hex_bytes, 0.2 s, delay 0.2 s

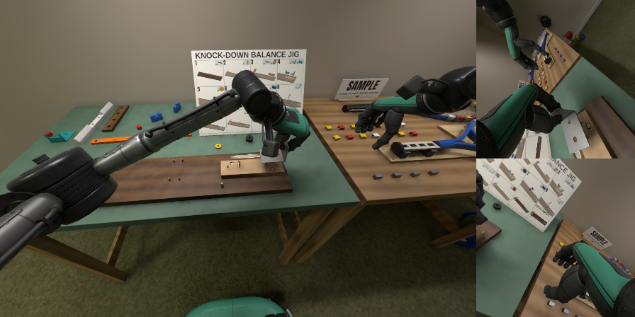R 351 280 358, 0 100 0, -8 0 100, 52, tips 15 13 124, 21 80 125, 4 80 125, -12 81 122, -28 83 110. L 136 314 351, 3 94 33, -99 7 -11, 0, tips 15 -39 124, 23 -51 125, 6 -53 124, -10 -43 56, -22 -42 51. Base. Head -5 38. Camera 434, 1 72 70, 100 -1 0

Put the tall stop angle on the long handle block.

80080080080080080074780080080080080080080080080080080080080080080080480480F7F980E7F2FE9800800800800800800800800800800800800800800800800800800800800
